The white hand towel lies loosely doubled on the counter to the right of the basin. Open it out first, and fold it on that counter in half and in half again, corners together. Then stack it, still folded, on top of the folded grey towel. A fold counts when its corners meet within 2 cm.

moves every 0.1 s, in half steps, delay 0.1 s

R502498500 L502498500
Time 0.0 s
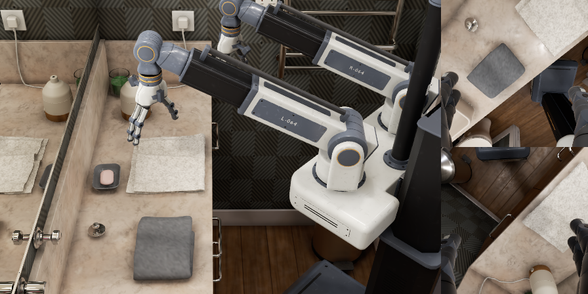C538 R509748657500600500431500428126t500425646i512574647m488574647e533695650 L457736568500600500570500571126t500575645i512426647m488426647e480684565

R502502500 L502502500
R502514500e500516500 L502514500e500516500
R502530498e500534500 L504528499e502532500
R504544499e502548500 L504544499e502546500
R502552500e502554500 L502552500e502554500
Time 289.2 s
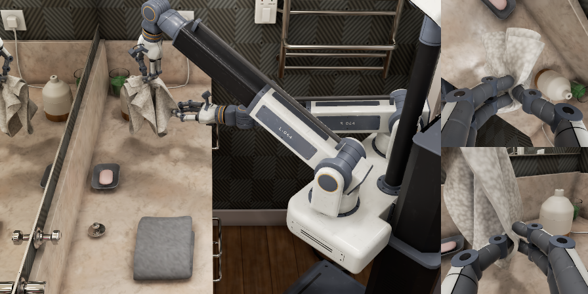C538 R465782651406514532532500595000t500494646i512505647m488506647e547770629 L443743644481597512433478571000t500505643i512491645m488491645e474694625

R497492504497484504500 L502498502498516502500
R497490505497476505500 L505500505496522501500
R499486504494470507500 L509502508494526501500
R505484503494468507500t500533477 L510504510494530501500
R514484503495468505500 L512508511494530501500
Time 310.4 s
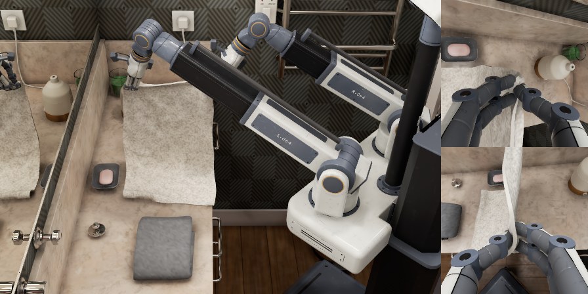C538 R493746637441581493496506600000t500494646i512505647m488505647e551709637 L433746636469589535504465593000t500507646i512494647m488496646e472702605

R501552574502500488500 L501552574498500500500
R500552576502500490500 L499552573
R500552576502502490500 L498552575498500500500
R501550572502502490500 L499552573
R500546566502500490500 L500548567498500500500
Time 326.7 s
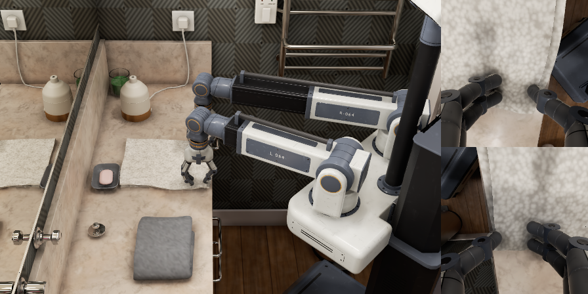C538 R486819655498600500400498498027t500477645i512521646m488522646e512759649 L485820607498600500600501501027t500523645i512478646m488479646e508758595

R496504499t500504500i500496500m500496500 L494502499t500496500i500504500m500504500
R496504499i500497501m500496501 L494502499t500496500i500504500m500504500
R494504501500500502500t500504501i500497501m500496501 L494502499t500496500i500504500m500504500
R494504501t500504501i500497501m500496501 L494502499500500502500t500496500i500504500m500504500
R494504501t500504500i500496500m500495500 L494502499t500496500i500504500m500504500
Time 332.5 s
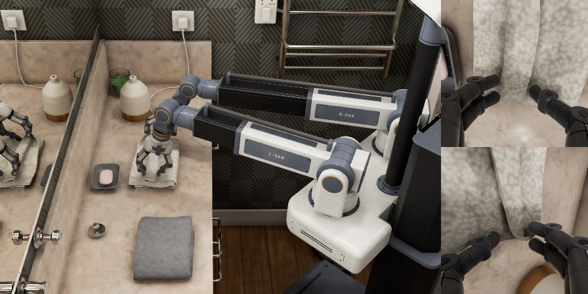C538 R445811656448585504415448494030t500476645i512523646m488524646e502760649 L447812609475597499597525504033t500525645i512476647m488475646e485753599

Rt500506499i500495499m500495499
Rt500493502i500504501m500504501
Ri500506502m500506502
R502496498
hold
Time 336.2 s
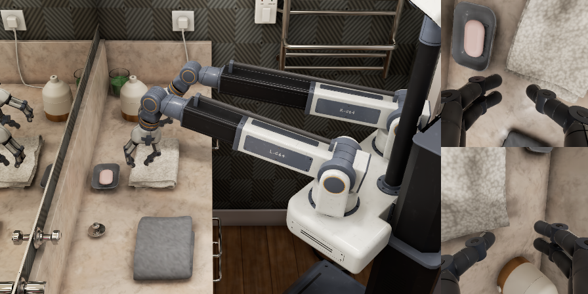C538 R441795655440580500420440495045t500468645i512531647m488531647e503749649 L439798604478598500594521527028t500523645i512478646m488478646e475742595

L499502487513478468500t500496499i500504499m500503499
L497502487513478468500t500505502i500498502m500498502
L497502487511476470500m500494503
L497504487511476470500
L496508489512474472500i500498500
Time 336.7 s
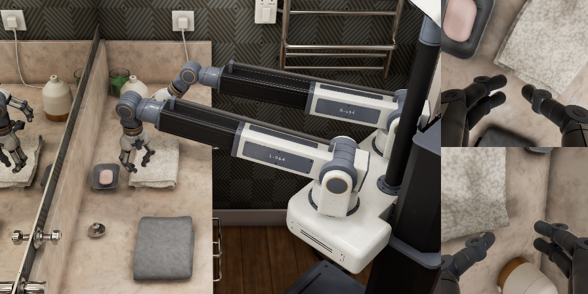C538 R441795655440580500420440495045t500468645i512531647m488531647e503749649 L438800600508599509586489549022t500520645i512481647m488481646e456742587

L494510489514472474500
L493512492514468481500
L491516494515466485500
L491520496515466487500
L489522496515464487500
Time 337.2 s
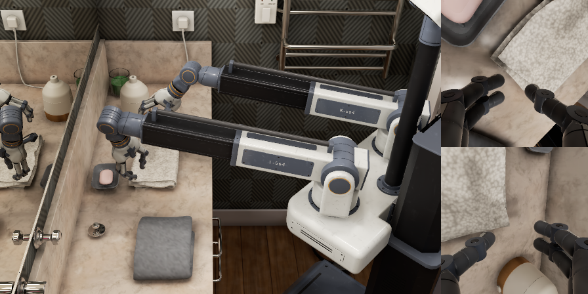C538 R441795655440580500420440495045t500468645i512531647m488531647e503749649 L436804599522594526566466567024t500521645i512480647m488481647e446748577

L488522498515464489500
L488520498514464491500
L490516498514468493500
L495514497512474492500
L498508498507486495500
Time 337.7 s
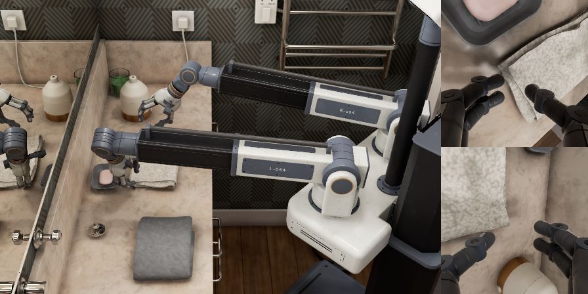C538 R441795655440580500420440495045t500468645i512531647m488531647e503749649 L432810599521588544539452578024t500521645i512480647m488480647e445757568

hold
hold
hold
hold
L500514502
L499530504502500498500
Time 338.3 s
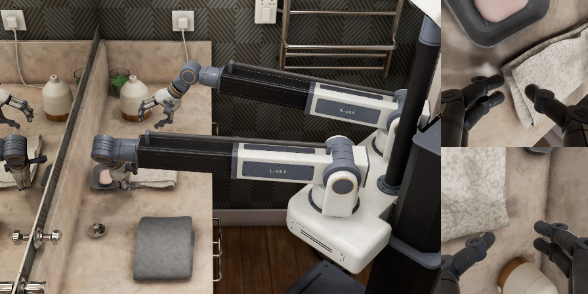C538 R441795655440580500420440495045t500468645i512531647m488531647e503749649 L432811598520586546535450579024t500521645i512480647m488481647e444757567

L499536504
L502526502
L507514508
L509504514
L510496519498500502500
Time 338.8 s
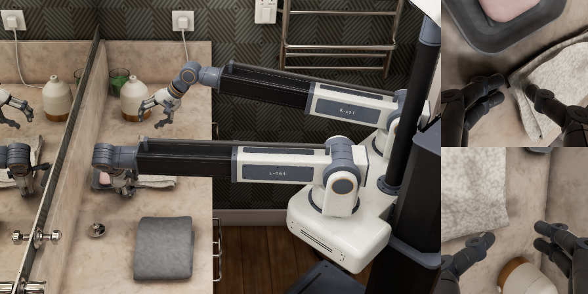C538 R441795655440580500420440495045t500468645i512531647m488531647e503749649 L432818600521586547535448578024t500521645i512480647m488480647e444764568

L510492519493500505500
L510488519484500509500
L509486516475500511500
L509488516468500514500
L509492516467500513500
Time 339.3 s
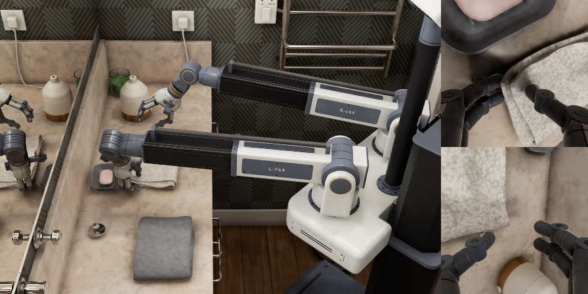C538 R441795655440580500420440495045t500468645i512531647m488531647e503749649 L434817604516592535538461584024t500521645i512480647m488480647e448760576

L511494517471500512500
L507494514477500512500
L505494507486500507500
hold
hold
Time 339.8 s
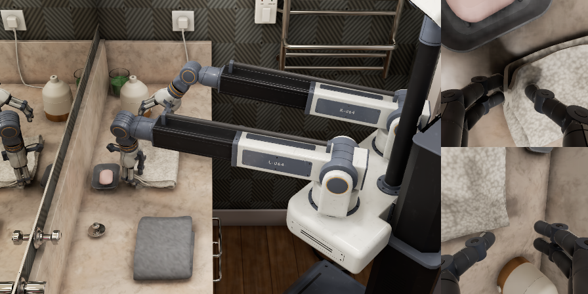C538 R441795655440580500420440495045t500468645i512531647m488531647e503749649 L435816607507598516540482590024t500521645i512480647m488480647e455756590

hold
L505498503496500501500t500495500i500505500m500505500
L507500508493500503500
L506498509493500505500t500495500
L505498507495500503500t500495500i500505500m500505500
L505496507t500495500i500505500m500505500
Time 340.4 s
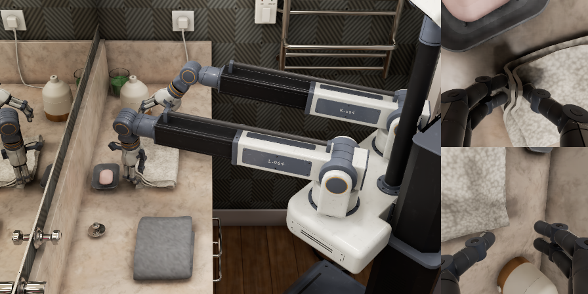C538 R441795655440580500420440495045t500468645i512531647m488531647e503749649 L435817608505599512541487590014t500516645i512485647m488485647e456756593

L505496507t500495500i500505500m500505500
L505496505t500495500i500505500m500505500
L505496505t500495500i500505500m500505500
L505494505t500495500i500505500m500506500
Lt500494500i500506500m500506500
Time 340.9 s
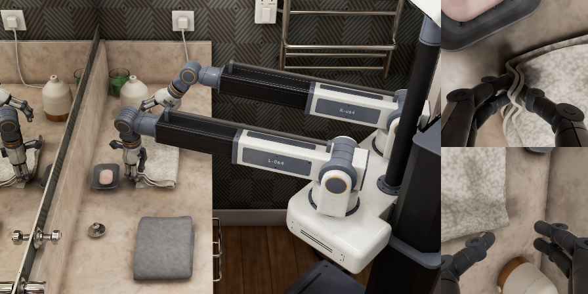C538 R441795655440580500420440495045t500468645i512531647m488531647e503749649 L436816610505599512541487591003t500510646i512491647m488490648e457756594

L504496503t500493499i500507499m500507499
Lt500498499i500508499m500509499
Lt500495498i500504498m500505498
Lt500482492i500513494m500514494
Lt500470483i500521488m500522487
Lt500463476i500528484m500529483
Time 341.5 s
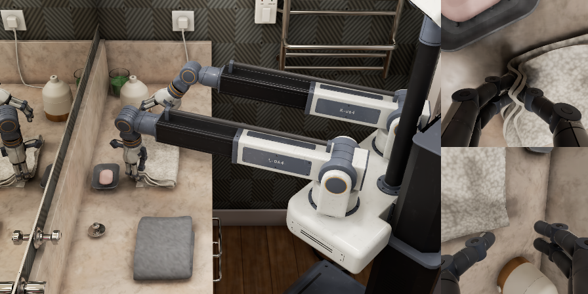C538 R441795655440580500420440495045t500468645i512531647m488531647e503749649 L436816610505599512541487590000t500509647i512494647m488493648e457756595

L502496498t500465477i500527485m500528484
L501496496t500475484i500518490m500519489
L501496494t500496495i500500497m500501496
L499496494t500511498i500488499m500488498
L499498494t500513499i500486499m500487499
L499498494t500514500i500485500m500486500
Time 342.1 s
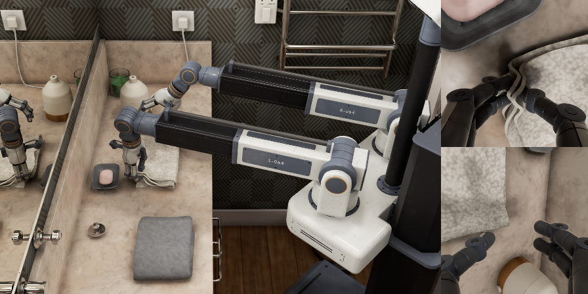C538 R441795655440580500420440495045t500468645i512531647m488531647e503749649 L436816609505599512541487590013t500516645i512486646m488486646e456756594

L500498492502500498500t500507501i500492501m500493501
L500496492504500499500t500501501i500498501m500498501
L499496494504500499500t500499500m500501500
L501496494504500499500t500490497i500507498m500507498
L501496496505502497500t500483494i500513496m500513496
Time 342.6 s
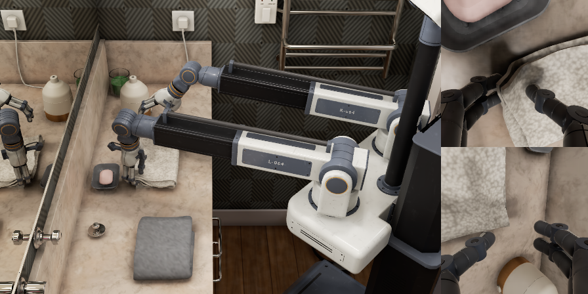C538 R441795655440580500420440495045t500468645i512531647m488531647e503749649 L435816607506599514541484590025t500522645i512479647m488479647e455756591

L503494495507514497500t500487495i500511496m500511497
L504494493507530495500t500507502i500496501m500496501
L502494490507538497500t500513505i500491503m500491503
L500496492505538497500t500514505i500490503m500490503
L502496492502538498500t500505501i500496501m500496501
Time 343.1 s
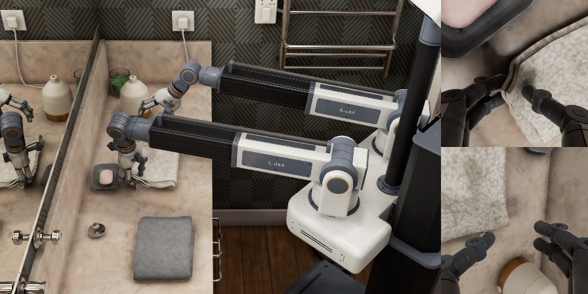C538 R441795655440580500420440495045t500468645i512531647m488531647e503749649 L435816606513598517560478577023t500521646i512481646m488481646e451756588

L503496495502540498500
L503496495500540500500t500498499
L501496494500536500500t500499500
L501496496500522500500
L503496496500508500500
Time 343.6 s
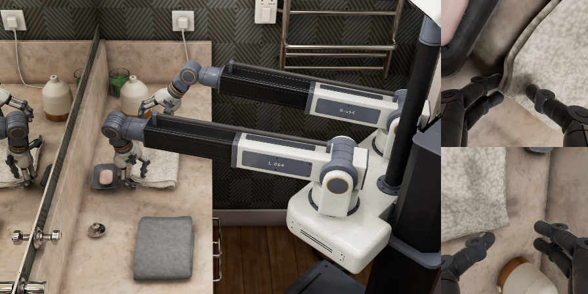C538 R441795655440580500420440495045t500468645i512531647m488531647e503749649 L435816604519597513580477555025t500521645i512480646m488480646e448756589

hold
hold
hold
L500498498500516502500
L501498496497532504500
L501498496497538504500
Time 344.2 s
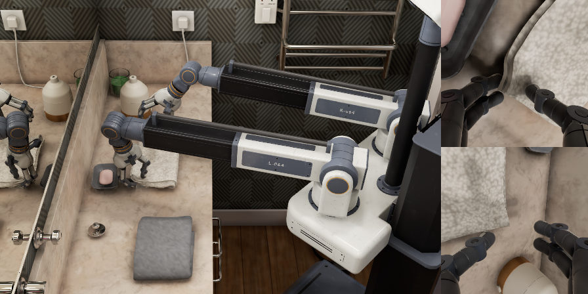C538 R441795655440580500420440495045t500468645i512531647m488531647e503749649 L435816603519598511585478548025t500521645i512480646m488480646e447756590

L501496496500538502500
L500496498500538500500
L499496504500538500500
L500496510500536500500
L499496516500530500500
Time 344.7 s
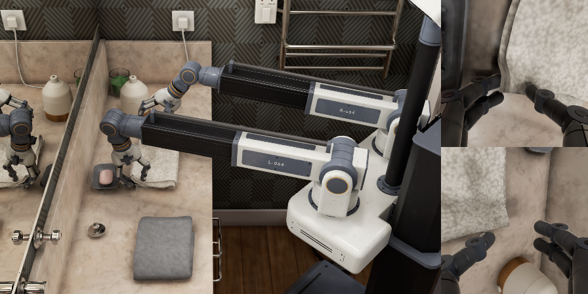C538 R441795655440580500420440495045t500468645i512531647m488531647e503749649 L434816603520598504596479517025t500521645i512480646m488480646e446756594

L501496516500520500500
L501496515500510500500
L502496509
hold
hold
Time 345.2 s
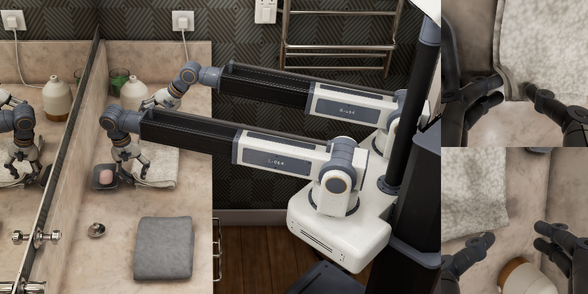C538 R441795655440580500420440495045t500468645i512531647m488531647e503749649 L434816606521598501598479505025t500521645i512480646m488480646e445756597

L505494503499500516500
L507492506498500528500
L509492504499500524500
hold
hold
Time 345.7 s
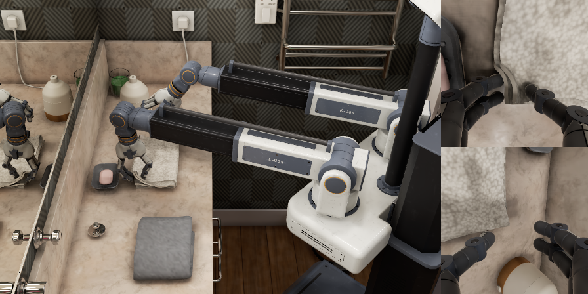C538 R441795655440580500420440495045t500468645i512531647m488531647e503749649 L435815607507600501600493505025t500521645i512480646m488480646e454755598

hold
hold
L506496499498500508500t500496500i500504500m500504500
L510496500499500514500t500495500
L512496501499500512500t500495500i500504500m500505500
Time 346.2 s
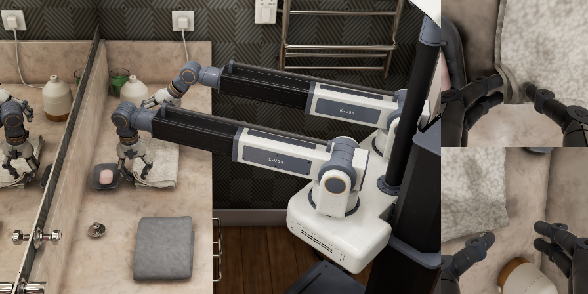C538 R441795655440580500420440495045t500468645i512531647m488531647e503749649 L435816607504600500600496505022t500520645i512481646m488481646e457755598

L510498502t500495500i500505500m500505500
L508498502t500495500m500505500
L508498500t500495500i500505500m500505500
L510496500t500495500i500505500m500505500
L510496500t500495500i500505500m500505500
